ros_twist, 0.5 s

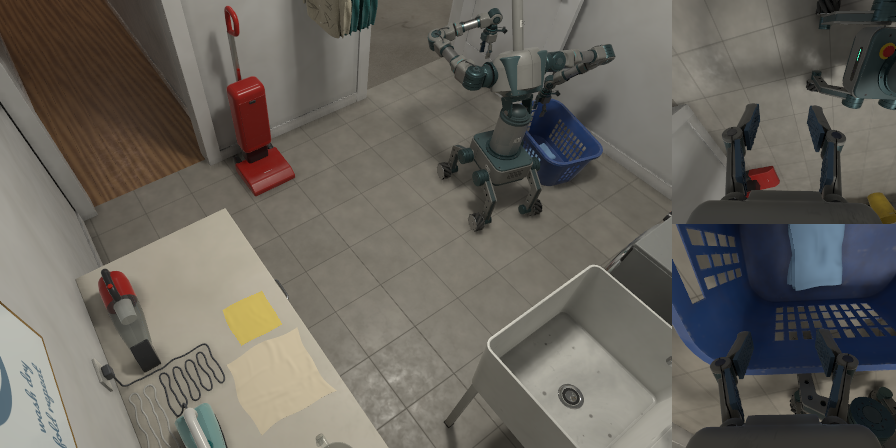R 283 -433 333, -1 0 -100, -100 1 1, 70. L 434 -23 737, -1 -1 -100, -100 0 1, 54. Base. Camera -1594 1528 2310, 57 -19 -80, -31 -95 0

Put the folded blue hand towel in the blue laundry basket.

right_twist: {linear: {x: 0.000, y: -0.001, z: 0.002}, angular: {x: 0.00, y: 0.00, z: 0.00}}
right_gripper: {position: 0.070}
left_twist: {linear: {x: 0.000, y: 0.002, z: 0.000}, angular: {x: 0.00, y: 0.00, z: 0.00}}
left_gripper: {position: 0.054}
cmd_vel: {linear: {x: 0.068, y: -0.022}, angular: {z: 0.000}}
